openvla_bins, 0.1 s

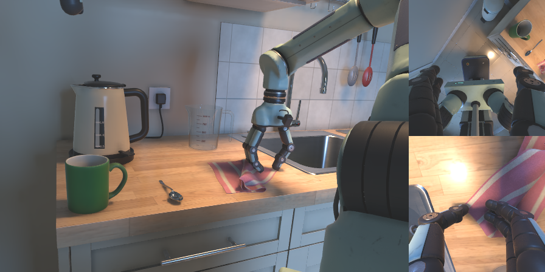R 180 79 898, -6 97 23, -96 0 -27, 33, tips 0 -29 176, 15 27 178, -15 27 178. L -187 -145 282, -6 97 23, 35 -19 92, 152, tips 0 92 177, 15 -91 178, -15 -91 178. Camera 290, 6 -97 -23

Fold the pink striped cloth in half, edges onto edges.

128 128 128 128 128 128 56 128 128 128 128 128 128 128 128 128 128 128 128 128 128 128 255 128 128 128 128 128 128 128 128 128
